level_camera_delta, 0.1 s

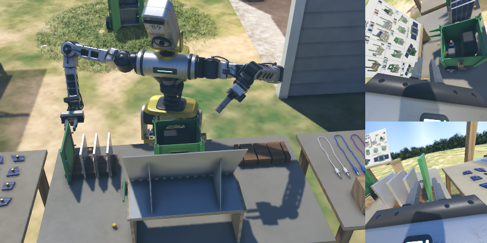R -553 1184 1501, 10 0 -100, -100 0 -10, 30. L 147 924 1293, -66 64 -39, 3 54 84, 18. Base. Camera 1334, 0 61 80, 100 0 0

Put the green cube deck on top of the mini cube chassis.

R502503495500500500500 L500500500 B500500500
